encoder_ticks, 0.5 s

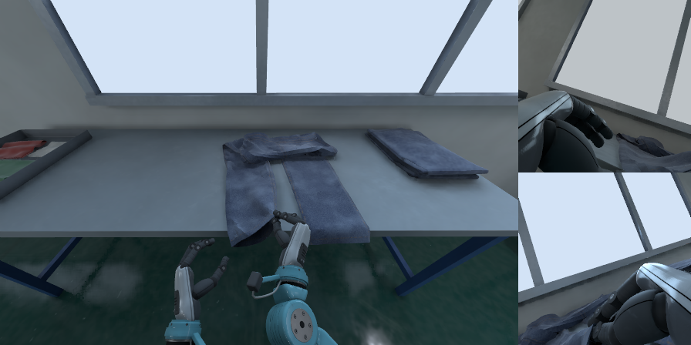R joints 6 8 -50 122 101 60 -53, 478 -49 80, 88 40 -26, 48 -78 41, 0, tips 14 40 125, 22 48 125, 2 49 125. L joints -19 17 -33 124 69 36 -17, 403 108 30, 83 -53 -19, -55 -68 -49, 41, tips 15 -19 124, 21 -75 126, 4 -75 126. Torso joints 203. Base. Head 0 40. Camera 199 0 465, 77 0 -64, 0 -100 0
2119,2136,1484,3440,3195,2732,1443,0,14,40,125,22,48,125,2,49,125,1826,2238,1678,3462,2837,2462,1858,41,15,-19,124,21,-75,126,4,-75,126,203,0,0,2048,2048,2503

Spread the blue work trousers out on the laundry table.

2118,2137,1484,3441,3195,2732,1443,0,19,72,111,18,28,115,5,39,120,1848,2183,1604,3425,2922,2581,1936,42,15,-19,124,21,-75,126,4,-75,126,203,0,0,2048,2048,2503
